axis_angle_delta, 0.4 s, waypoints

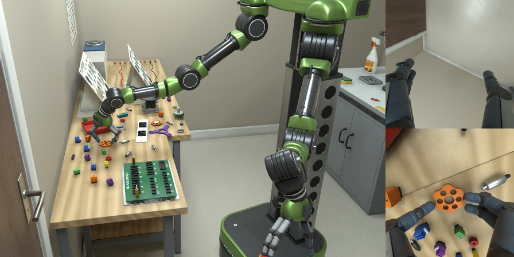R 775 -349 815, -3 2 -100, -86 51 4, 50, tips 0 -34 131, 12 33 132, -12 33 133. L 531 686 926, 33 34 -88, -94 6 -33, 126, tips 0 75 145, 12 -74 147, -12 -74 147. Base. Camera 1101 1258 1654, -40 -81 -43, -90 44 1

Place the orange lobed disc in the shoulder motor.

right position: 0.0 0.0 -0.8; gripper: 5.1; thumb: 0.0 0.0 0.0; index: 0.0 0.0 0.0; middle: 0.0 0.0 0.0
left position: 0.0 0.0 -0.6; rotation: 0.55 -0.84 -0.01 0.1
base: 0.0 -0.1 0.0
